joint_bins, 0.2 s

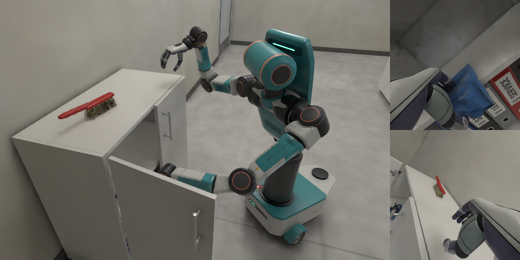R joints 25 69 65 124 81 -101 16, 435 -471 905, 37 -2 -93, 93 -6 37, 48, tips 15 16 122, 21 79 123, 4 79 123, -13 79 120, -28 81 107. L joints 77 1 -68 57 41 -31 10, 742 -171 454, 21 -21 -95, -68 67 -30, 68, tips 15 -6 122, 21 -89 123, 4 -89 123, -13 -89 120, -28 -90 104. Torso joints 58. Camera 910 729 1350, -39 -75 -54, -89 46 0

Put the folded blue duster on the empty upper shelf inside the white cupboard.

128 128 128 128 128 128 128 131 128 128 128 128 128 128 128 128 128 128 128 128 128 128 128 127 128 128 128 127 128 128 185 128 128 128 128 128 128 128 128 128 128 128 128 128 128 128 128
